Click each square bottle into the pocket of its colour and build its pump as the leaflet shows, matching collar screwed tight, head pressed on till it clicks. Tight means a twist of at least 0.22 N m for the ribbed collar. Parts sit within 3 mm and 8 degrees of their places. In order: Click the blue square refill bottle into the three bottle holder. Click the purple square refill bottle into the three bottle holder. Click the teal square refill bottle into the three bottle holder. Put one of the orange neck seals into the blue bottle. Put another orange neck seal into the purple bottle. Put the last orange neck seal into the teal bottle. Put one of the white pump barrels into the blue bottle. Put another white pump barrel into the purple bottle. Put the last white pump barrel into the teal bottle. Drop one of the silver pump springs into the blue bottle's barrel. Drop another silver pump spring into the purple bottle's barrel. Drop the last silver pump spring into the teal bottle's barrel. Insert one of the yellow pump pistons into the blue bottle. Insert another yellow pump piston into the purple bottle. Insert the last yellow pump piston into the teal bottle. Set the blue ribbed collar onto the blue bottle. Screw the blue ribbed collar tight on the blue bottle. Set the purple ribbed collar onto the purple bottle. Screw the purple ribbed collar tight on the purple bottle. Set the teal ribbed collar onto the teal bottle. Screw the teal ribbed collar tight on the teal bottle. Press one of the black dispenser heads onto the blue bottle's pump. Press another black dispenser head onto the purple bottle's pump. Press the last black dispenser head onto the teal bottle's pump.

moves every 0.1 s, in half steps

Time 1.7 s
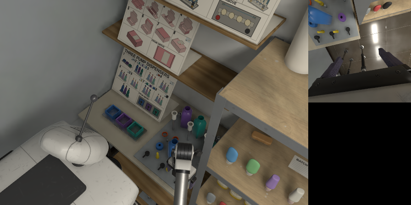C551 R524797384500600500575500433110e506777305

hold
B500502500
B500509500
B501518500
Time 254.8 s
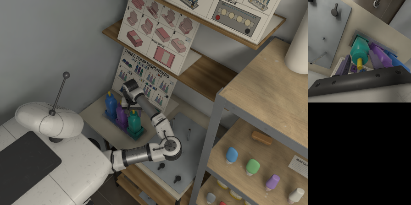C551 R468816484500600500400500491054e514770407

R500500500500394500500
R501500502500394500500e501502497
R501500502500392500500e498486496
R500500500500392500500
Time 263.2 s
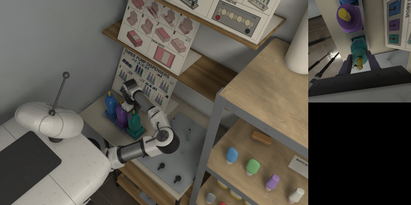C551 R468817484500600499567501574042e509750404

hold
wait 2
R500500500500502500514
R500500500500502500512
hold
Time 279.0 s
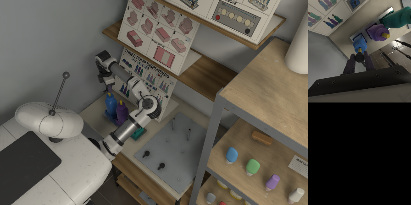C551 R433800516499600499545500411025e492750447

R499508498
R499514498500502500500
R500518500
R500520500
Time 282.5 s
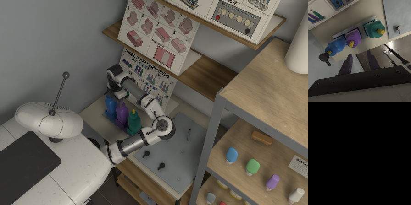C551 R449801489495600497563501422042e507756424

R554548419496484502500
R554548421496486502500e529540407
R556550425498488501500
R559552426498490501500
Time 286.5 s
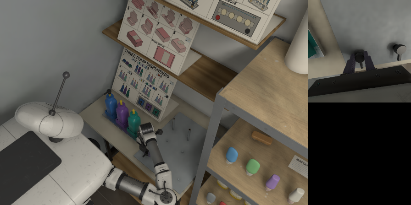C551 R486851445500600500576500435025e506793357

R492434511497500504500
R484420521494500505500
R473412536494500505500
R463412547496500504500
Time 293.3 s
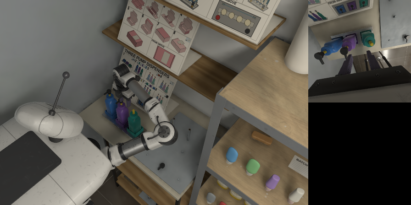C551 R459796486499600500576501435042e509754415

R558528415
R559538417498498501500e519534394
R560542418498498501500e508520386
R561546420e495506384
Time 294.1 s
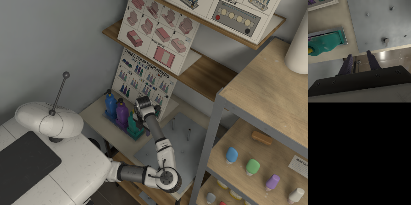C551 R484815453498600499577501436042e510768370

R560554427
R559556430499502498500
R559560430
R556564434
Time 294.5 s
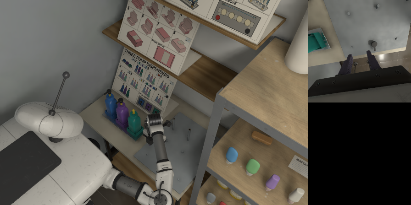C551 R497827438499600499577501436042e503779351

R554568437500502500500
R546576445
R538578456499502498500
R522564473
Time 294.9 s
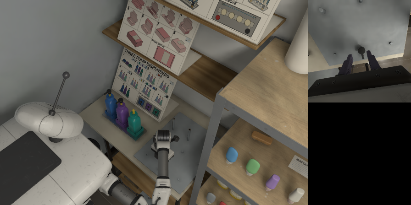C551 R506843428499600499576500435042e495788339

R510544488
R501522497
hold
hold
hold
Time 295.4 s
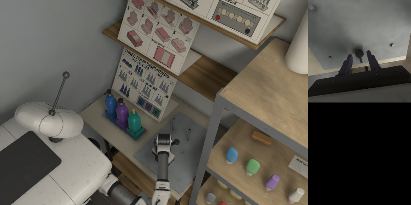C551 R506847427499600499576500435042e494791338

hold
R500516500
R500530500502500499500
R500532500
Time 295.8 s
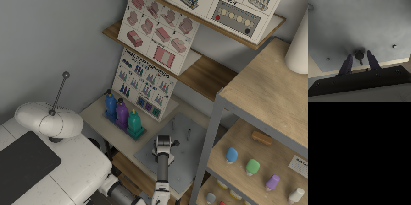C551 R506851427499600500576500435042e494792338

R498522501
R498512501
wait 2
R500500500500500500460
R500500500500500500460
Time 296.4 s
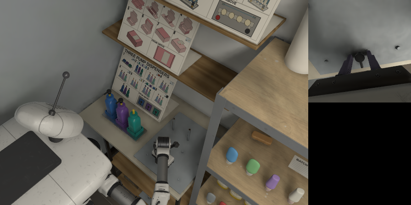C551 R506853427500600500576500435042e493793337

R500500500500500500460
R500500500500500500461
hold
hold
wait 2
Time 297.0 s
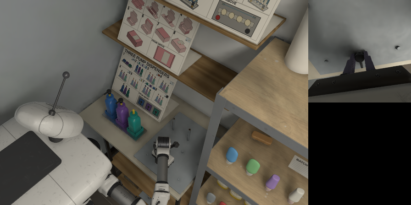C551 R506853427500600500576500435025e493793337

R500480500
R499458503
R491434513
R482420527
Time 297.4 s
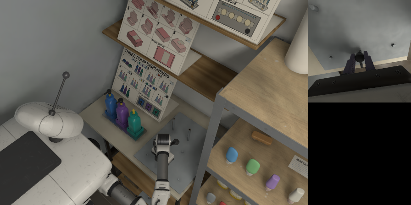C551 R505845428500600500576500435025e495789338

R472414543
R464416554500502500500
R458420564
R454424568
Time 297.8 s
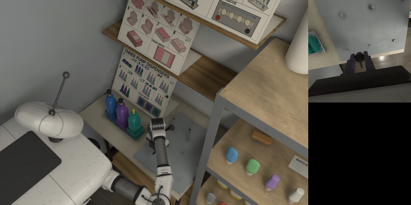C551 R498828439500600500575500434025e502779349

R452428573
R452430573501502502500
R452432573
R450434574
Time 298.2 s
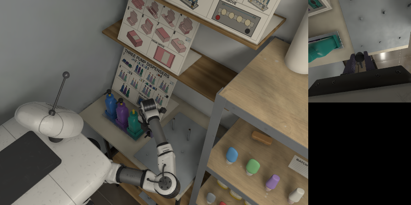C551 R488812454500600500575500433025e509768367

R449436577500502500500
R447440578
R446444581
R446450581
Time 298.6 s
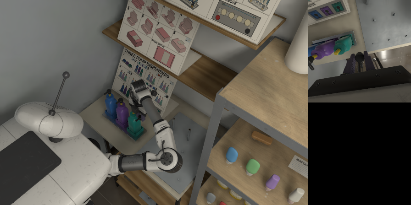C551 R477800471500600499574499433025e511757389

R452470573501502502500
R459494561
R473518540
R488528520502500499500
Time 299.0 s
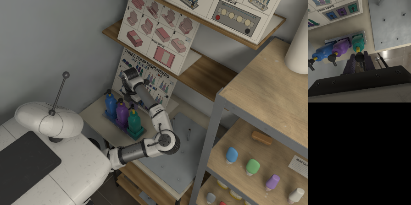C551 R469797483500600499573500432025e510753404

R498520505
R500508500
hold
R500500500
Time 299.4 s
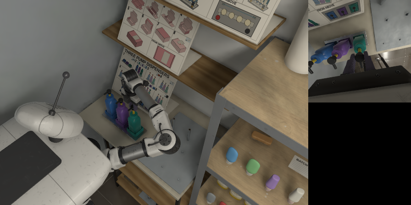C551 R468800484500600500573500432025e510754405

hold
R500502500
R498508501
R498514501
R500518500
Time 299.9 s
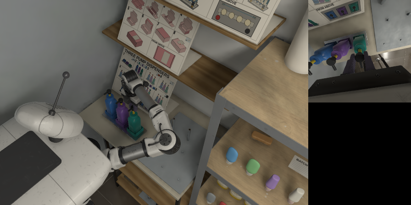C551 R468802484500600500573500432025e510754405

R500520500
R500522500
R500522500
R500522500
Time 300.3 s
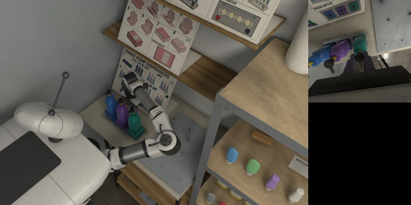C551 R468805484500600500573500432025e511756405

R500518500
hold
hold
R501506502
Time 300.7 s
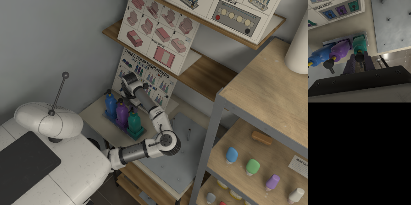C551 R468805484500600500573500432025e511756405

R501500502
R500496500
hold
R500496500
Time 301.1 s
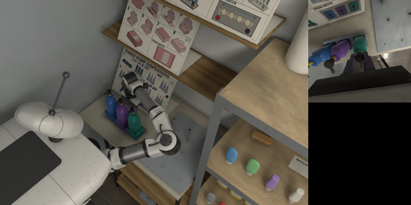C551 R468804484500600500573500432025e511756405

hold
R500498500
R500496500
hold
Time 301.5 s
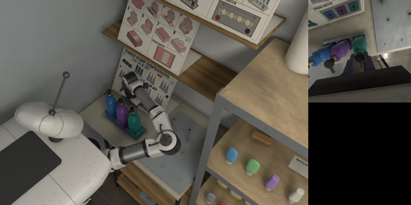C551 R468804484500600500573500432025e511756405

hold
R500500500500500500517
R500502500
hold
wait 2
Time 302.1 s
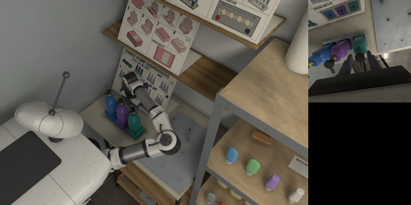C551 R468804484500600500573500432042e511756405

hold
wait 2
R500484500
R499466498500500500537
R492448484
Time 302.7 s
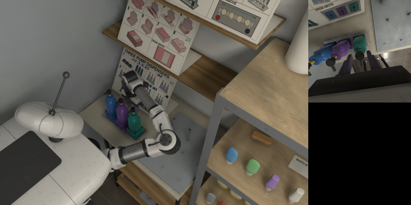C551 R468802484500600500573500432042e510754405

R481440467
R471440447
R465448435
R462458429e490476454
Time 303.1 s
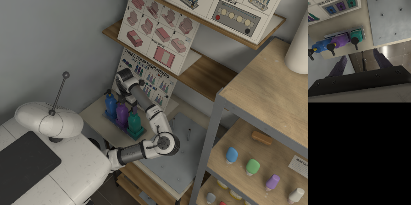C551 R463789474500600500573500432079e509749399

R461466432e491480455
R469476448e495488467
R481486467e496494479
R492494484
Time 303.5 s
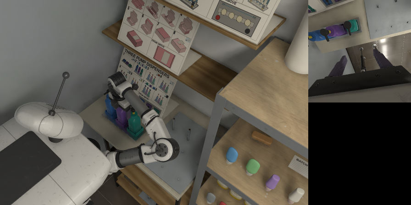C551 R457783463500600500573500432079e507746391

hold
hold
hold
hold
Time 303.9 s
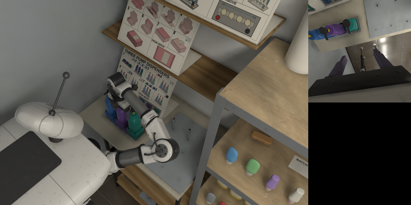C551 R456783462500600500573500432079e507746391

hold
hold
hold
hold
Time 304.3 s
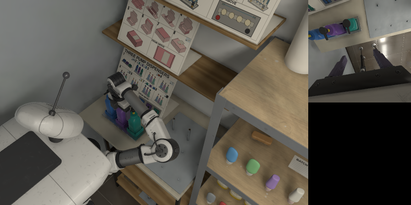C551 R456783462500600500573500432079e507746391

done
